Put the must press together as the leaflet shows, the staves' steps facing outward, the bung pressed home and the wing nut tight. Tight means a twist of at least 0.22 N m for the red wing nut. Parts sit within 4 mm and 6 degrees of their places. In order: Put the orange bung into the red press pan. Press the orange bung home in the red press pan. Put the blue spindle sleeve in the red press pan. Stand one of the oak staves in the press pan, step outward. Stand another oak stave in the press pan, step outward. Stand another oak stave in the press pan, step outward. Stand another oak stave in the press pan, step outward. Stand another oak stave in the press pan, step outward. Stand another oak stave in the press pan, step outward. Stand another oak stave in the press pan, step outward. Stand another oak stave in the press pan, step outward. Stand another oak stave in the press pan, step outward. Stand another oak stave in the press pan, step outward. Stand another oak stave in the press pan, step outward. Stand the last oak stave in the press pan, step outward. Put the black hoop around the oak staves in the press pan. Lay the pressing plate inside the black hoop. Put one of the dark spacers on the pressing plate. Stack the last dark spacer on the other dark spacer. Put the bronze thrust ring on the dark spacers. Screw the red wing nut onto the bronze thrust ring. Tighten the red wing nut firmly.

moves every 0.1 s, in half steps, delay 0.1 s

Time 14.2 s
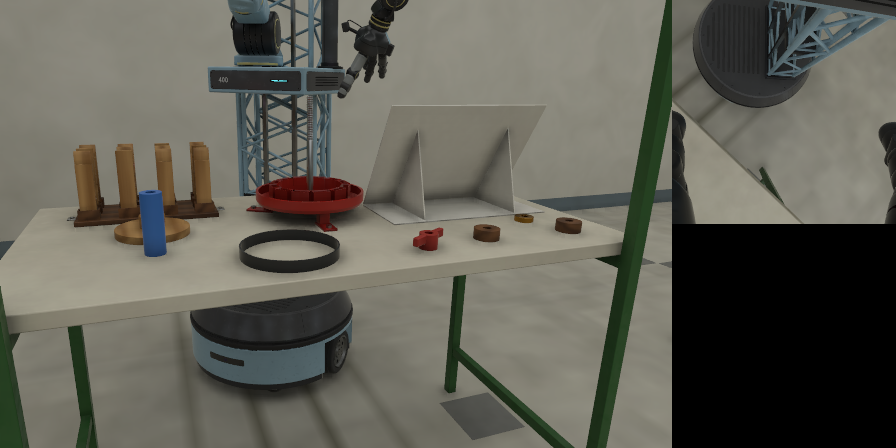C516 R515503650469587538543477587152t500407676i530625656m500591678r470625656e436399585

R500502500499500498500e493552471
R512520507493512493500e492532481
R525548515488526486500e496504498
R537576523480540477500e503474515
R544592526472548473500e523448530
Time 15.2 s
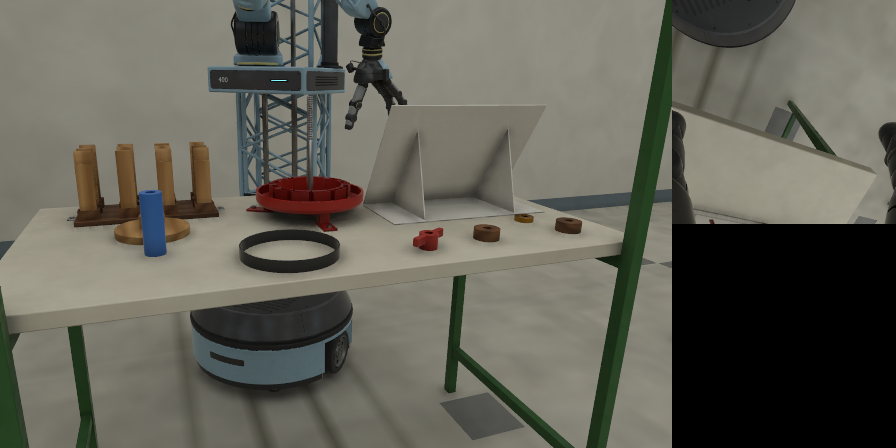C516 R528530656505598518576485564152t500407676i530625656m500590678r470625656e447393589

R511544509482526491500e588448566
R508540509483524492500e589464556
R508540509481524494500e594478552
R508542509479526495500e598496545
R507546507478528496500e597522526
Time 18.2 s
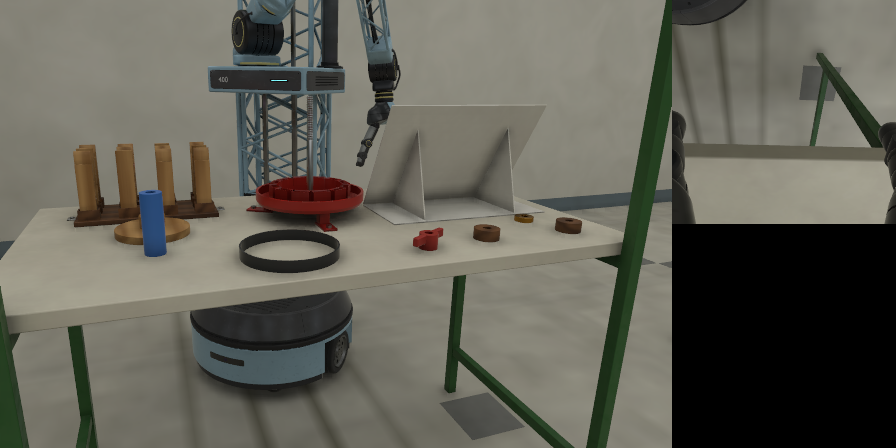C516 R542561663508599491593496537152t500407676i530625656m500590678r470625656e500404603

hold
hold
R499468498
R497432495
R492396484500496500500e421402527
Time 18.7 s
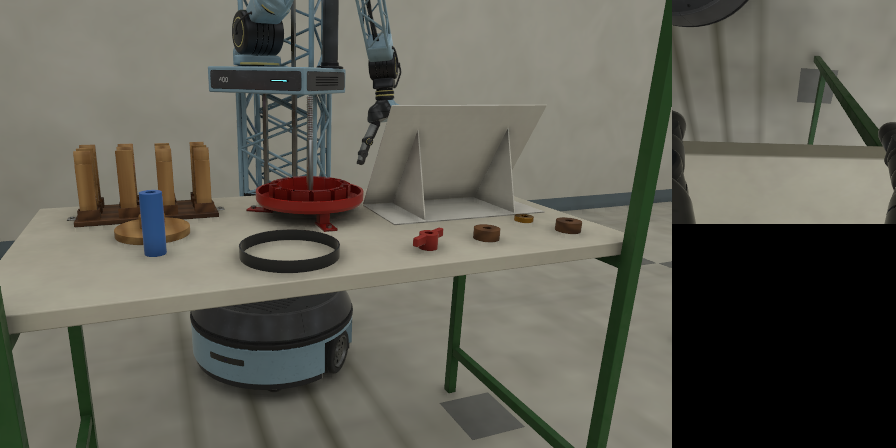C516 R542557663508599493593495537152t500407676i530625656m500590678r470625656e498402603

R485386474501492502500e397398526
R481394462502490503500e385410520
R480410456502490503500e389434510
R478420450503488505500e390448505
R473426439503486505500e396440525
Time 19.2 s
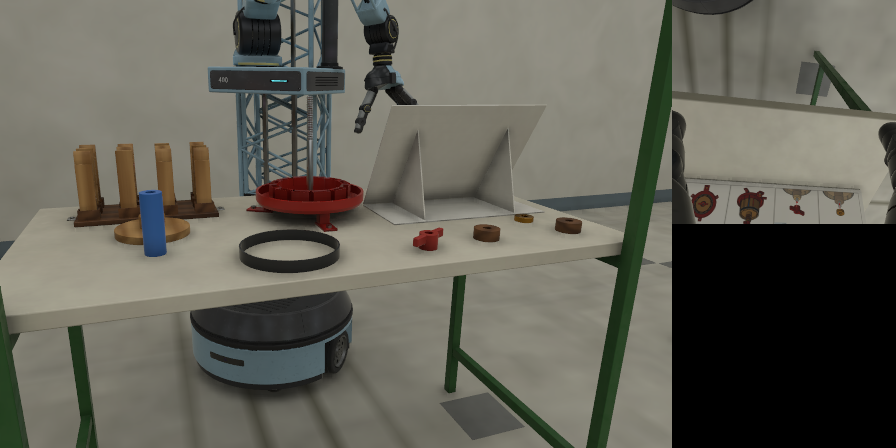C516 R538532655508600494590496543152t500407676i530625656m500590678r470625656e474379609

R468428432503484505500e401428550
R467430426502484503500e407428563
R465432420503484505500e415438563
R464436415503482505500e425448561
R463440409503482505500e436456558
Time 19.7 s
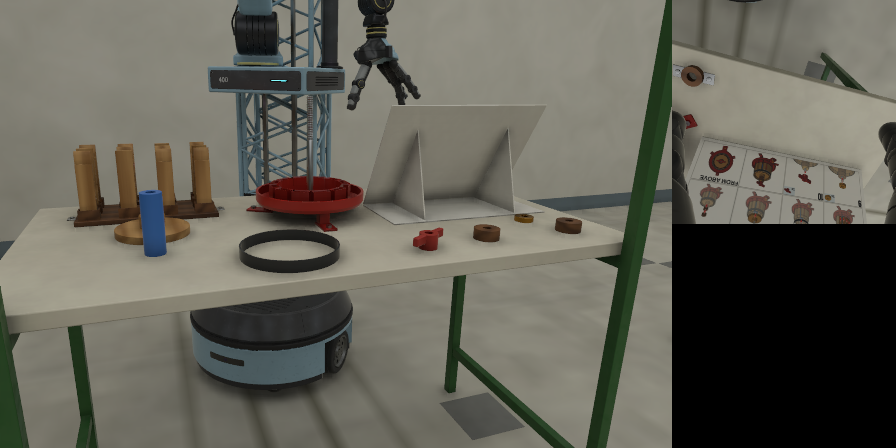C516 R530514637505600497583497556152t500407676i530625656m500590678r470625656e449363620

R462442405503482505500e448462559
R459446397503482505500e456472549
R457448391502480506500e450490519
R455454383501480504500
R453458377501480504500
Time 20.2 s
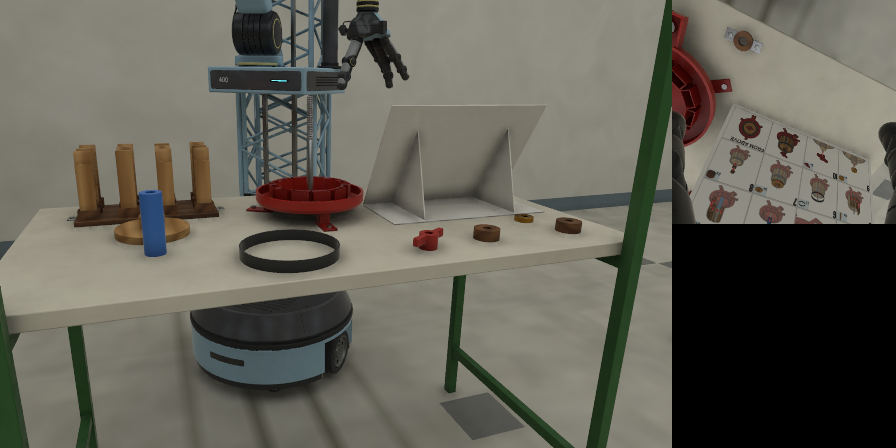C516 R520500612502600500572498569152t500407676i530625656m500590678r470625656e434355632

R451464374501480504500
R454468372502480506500
R453476370502480506500
R453482370501482504500
R453488370499482503500
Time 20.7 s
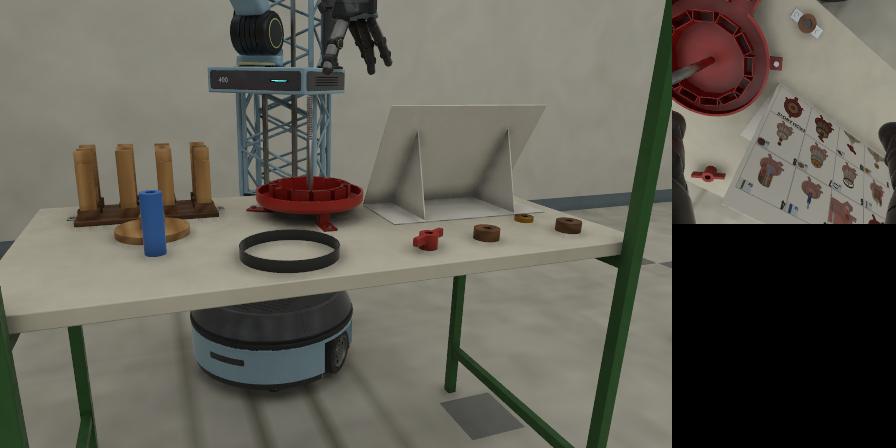C516 R508492581499600503558499581152t500407676i530625656m500590678r470625656e420362622

R453492370499482503500
R452496366499482506500e473554439
R455500366499482506500
R453502367499482506500
R453506367499484503500
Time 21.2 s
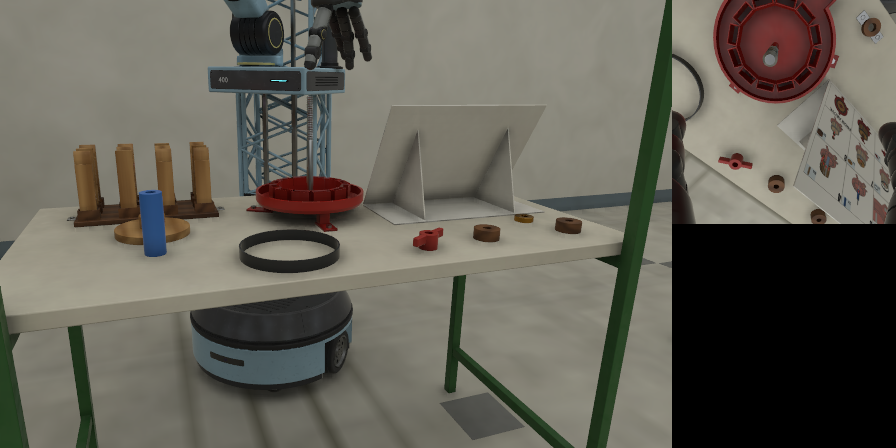C516 R497490548496600504545499589152t500407676i530625656m500590678r470625656e412374608

R454506369498484504500
R456506371498484504500
R463506385498484504500e502558450
R470506409498488504500e502550460
R481504443
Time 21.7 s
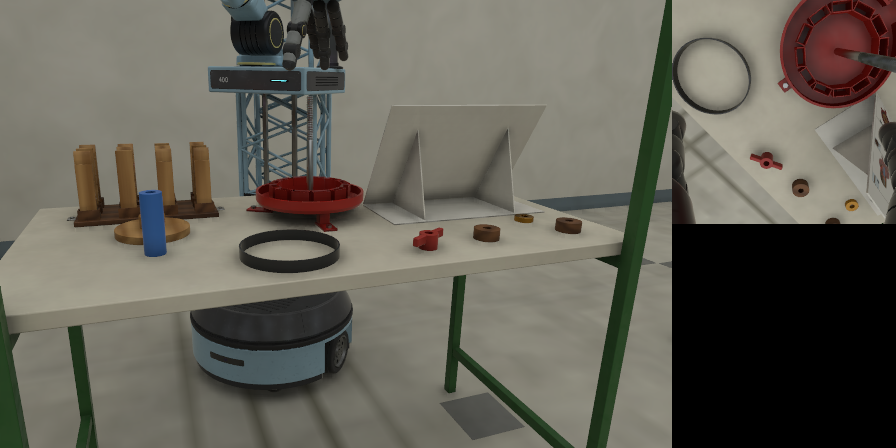C516 R486490517493600504531498595152t500407676i530625656m500590678r470625656e410389594

R493502476497498502500
hold
hold
hold
R500500500500500500500
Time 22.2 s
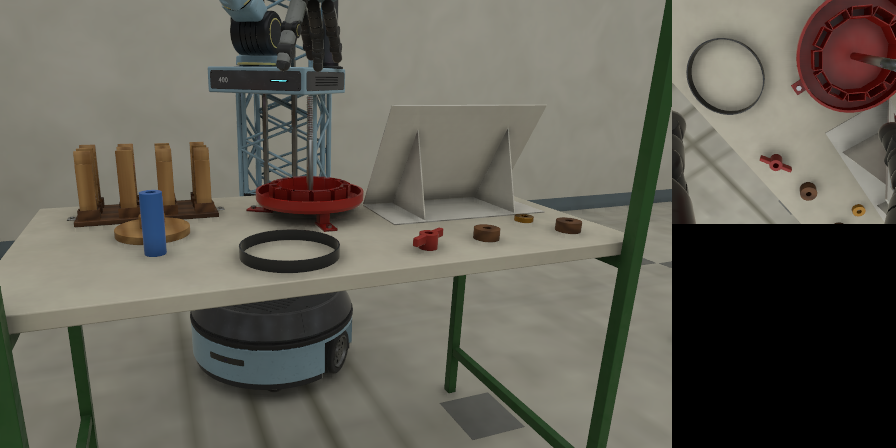C516 R485491512492600502530500596152t500407676i530625656m500590678r470625656e411393591

hold
R486500512500506500500
R463498530499518503500
R432494553498530504500
R407494570499542506500
R395492581501548504500
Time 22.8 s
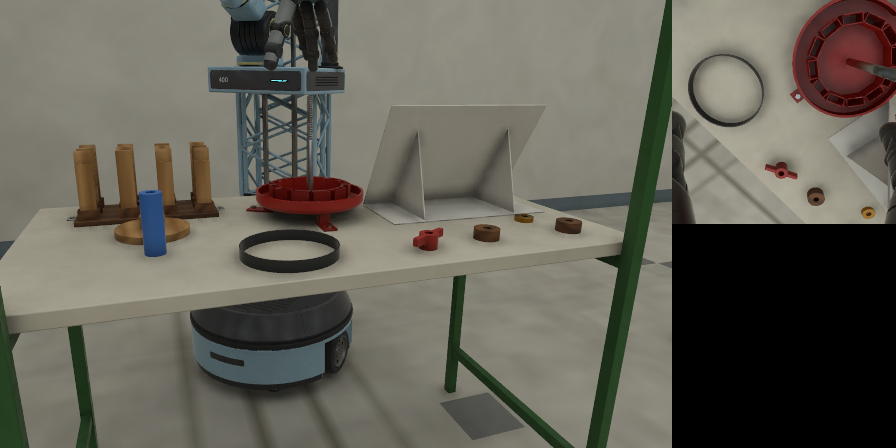C516 R478491517491600503540501592152t500407676i530625656m500590678r470625656e407388596

R393492585502550506500e451436584
R394490586503550505500
R393488588504550507500
R390486584504550507500
R392486586504550507500
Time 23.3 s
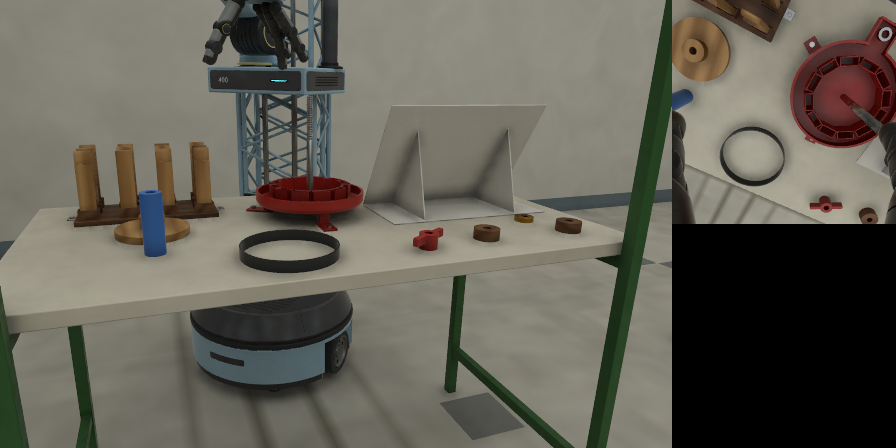C516 R451489538489599507574504567152t500407676i530625656m500590678r470625656e396371618

R392486586506552505500
R393484588506552505500e492454588
R394480586506552505500e496458587
R394480586509552506500
R394478586509552506500
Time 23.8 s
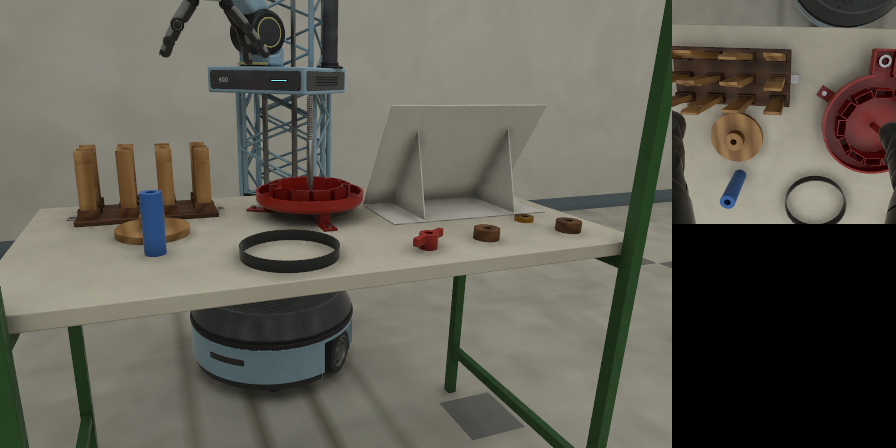C516 R424485560489598515596507528152t500407676i530625656m500590678r470625656e394358642

R394478586508552504500
R394476586509552503500
R395474588509552503500
R396472585509554503500
R395470588511554502500
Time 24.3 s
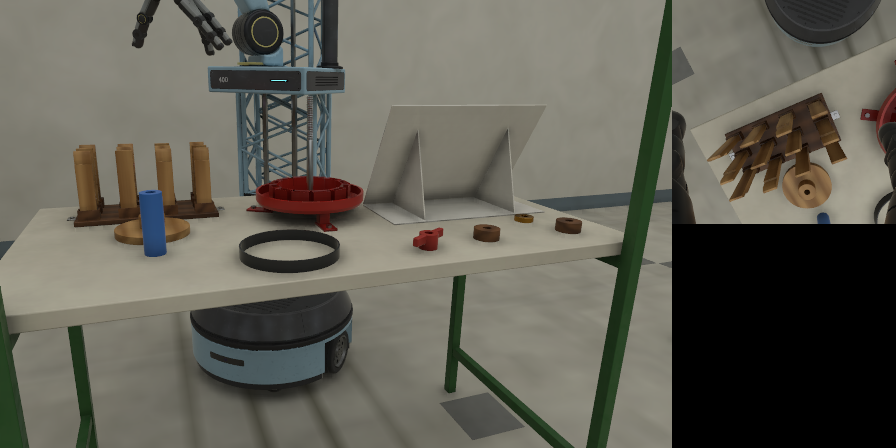C516 R398479581495597524598509484152t500407676i530625656m500590678r470625656e400349662

R395470588510552500500
R394470586510552500500
R398466589510552500500e501494538
R398464589511554498500
R397464590511554498500
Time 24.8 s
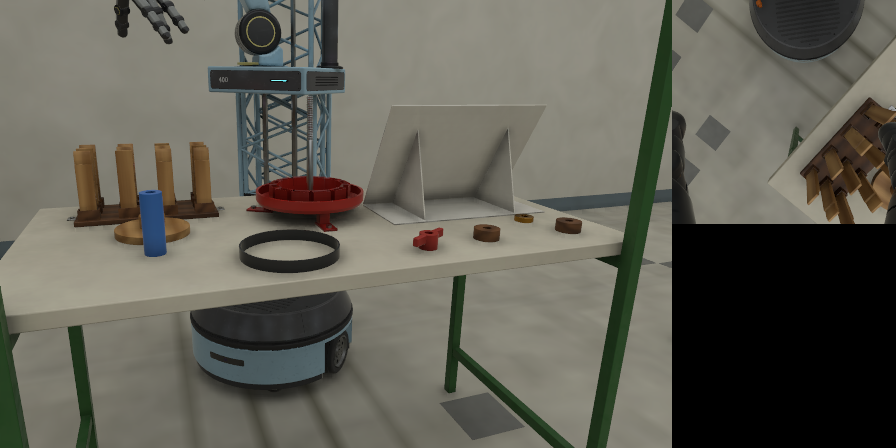C516 R372472604508595530580512442152t500407676i530625656m500590678r470625656e404346674

R398464589511554498500
R404462590509552496500
R402460591508552494500
R400458592508552494500
R402458591508554494500
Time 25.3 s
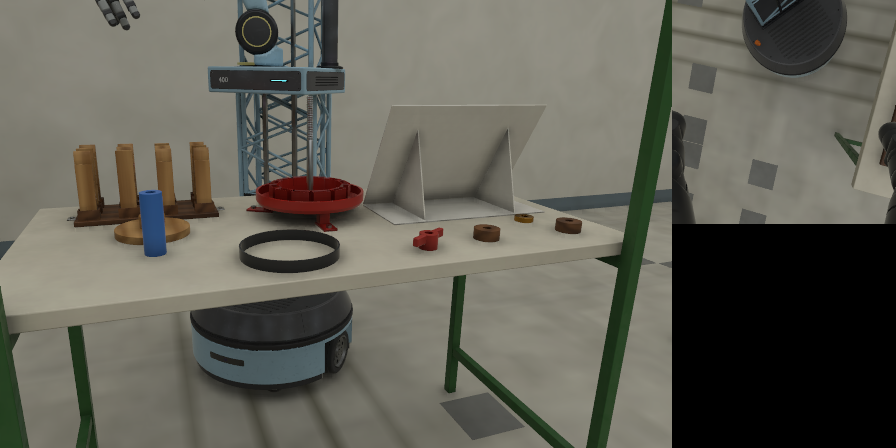C516 R347462626526592529546514412152t500407676i530625656m500590678r470625656e401346680

R404456590508554494500
R407454590507552493500e448516530
R419460580506546491500
R436468563503536493500
R462480536502522496500
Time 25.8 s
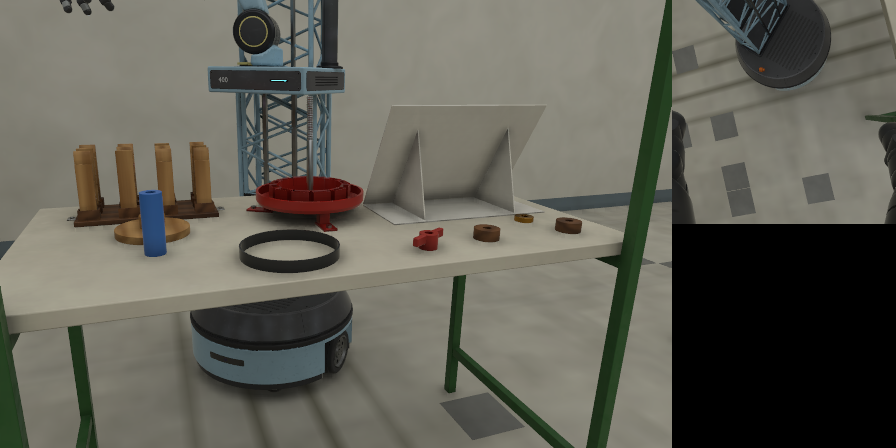C516 R324451648542589517503517402152t500407676i530625656m500590678r470625656e390349687

R484490516
hold
hold
hold
hold
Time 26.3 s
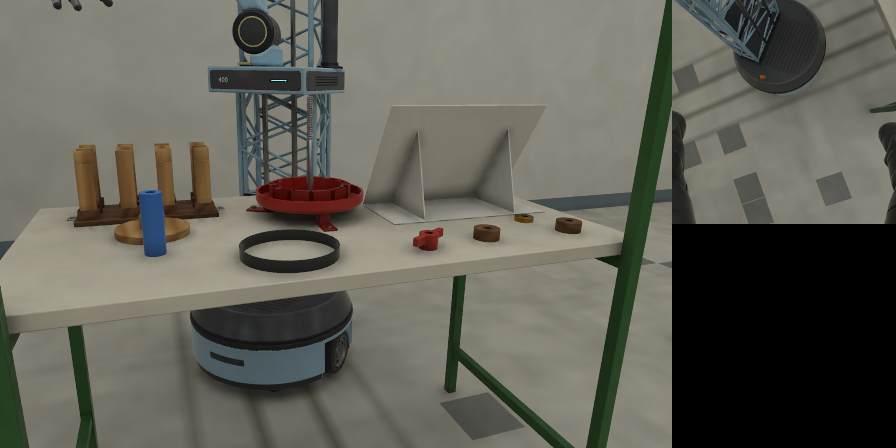C516 R319448653546588514494518402152t500407676i530625656m500590678r470625656e387350689

hold
R501500497
hold
hold
hold
R500528514499508503500t500502500m500498500
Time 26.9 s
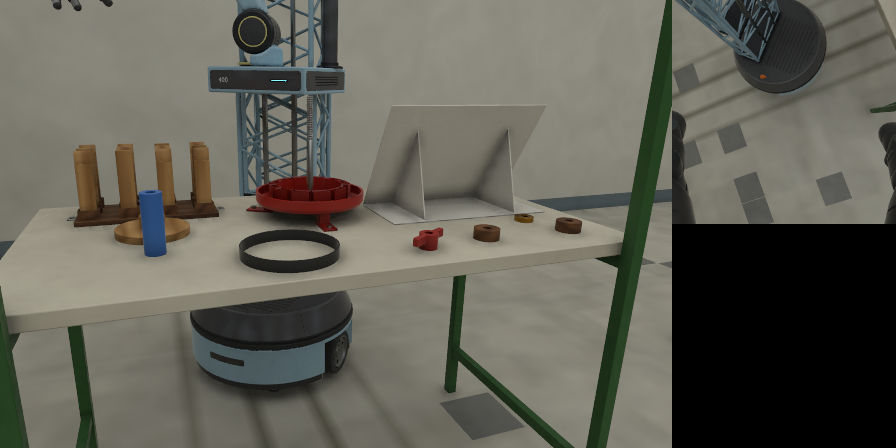C516 R319448652545588514494518402152t500407676i530625656m500590678r470625656e387350689

R502560528500516507500t500505500m500495500
R503594544501526509500t500508500m500492500
R504610548501530512500t500510500m500490500
R507622553499532513500t500510500m500490500
R508624555500532514500t500509499m500489499
